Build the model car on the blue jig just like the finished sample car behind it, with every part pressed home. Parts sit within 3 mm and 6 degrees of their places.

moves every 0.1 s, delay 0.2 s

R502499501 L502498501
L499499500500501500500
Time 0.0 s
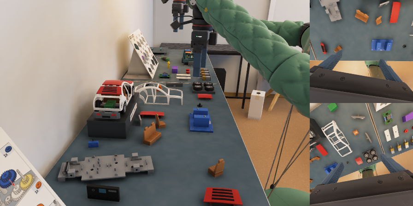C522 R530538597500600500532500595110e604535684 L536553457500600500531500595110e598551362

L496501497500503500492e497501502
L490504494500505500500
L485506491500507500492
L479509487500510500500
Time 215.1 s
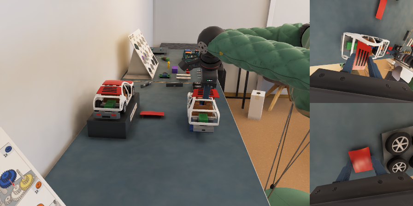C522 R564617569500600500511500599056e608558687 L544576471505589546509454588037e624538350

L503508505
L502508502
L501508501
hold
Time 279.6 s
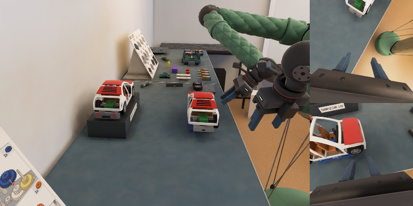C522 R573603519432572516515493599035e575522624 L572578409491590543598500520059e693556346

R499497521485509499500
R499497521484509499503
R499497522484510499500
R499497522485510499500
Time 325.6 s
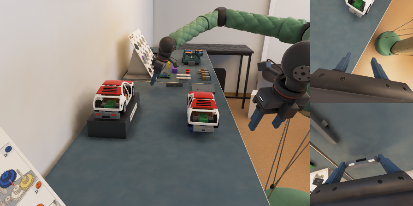C522 R500607603469594512477505403097e605525683 L572578409491590543598500520059e694556346

R519497481499483497500 Le494498499
R519496480499482497500
R518495480498482497500
R519499481498483497500
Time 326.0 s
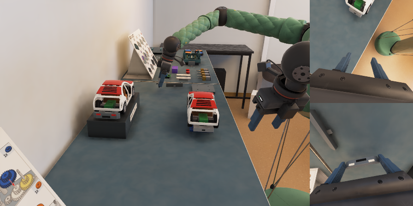C522 R508607595473596504503505400097e606525684 L572578409491590543598500520059e694557346

R518497481498483498500
R518496481498482498500
R519496481498482499500
R519497481498483499500
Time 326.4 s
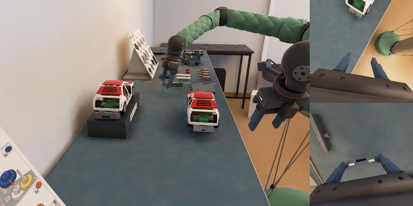C522 R515606586477597495530502405097e606525685 L572578409491590543598500520059e694556346

R519497481497483499500
R518497481497482499500
R519497481497482500500
R519497481497482501500
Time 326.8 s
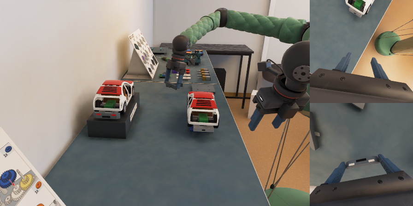C522 R523605577481597486554499416097e606527685 L572578409491590543598500520059e694556346

R519497481497483502500e498506498
R519496480496483502500 Le497499499
R519496480496482501500
R518496481497483501500
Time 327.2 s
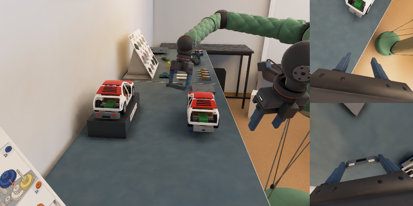C522 R531605569485596478574496433097e607530686 L572578409491590543598500520059e694557346

R518497482496483502500
R519496481495483503500
R519497481495483504500e497509498
R518497481496484504500
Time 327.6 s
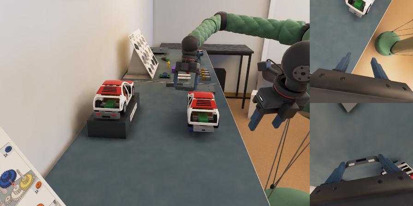C522 R538604560490595470589495455097e606533686 L572578409491590543598500520059e694557346

R518496482496484504500
R516498483496486503500
R513499484497490502500
R510502484498494501500
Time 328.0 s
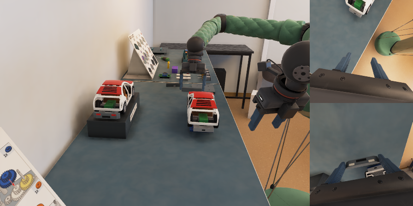C522 R546603552493592462598499479097e606536685 L572578409491590543598500520059e694556346

R508505483499496501500
R506507482
R505507482
R504507483
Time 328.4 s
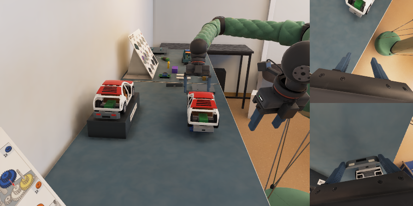C522 R550604545495591458599500490097e603539683 L572578409491590543598500520059e694556346

R503504486
R502501489
R501499491e492499490
R500499492
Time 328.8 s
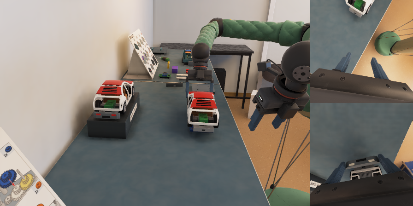C522 R551607537495591458599500490097e598541677 L572578409491590543598500520059e694556346

R500498495
hold
hold
hold
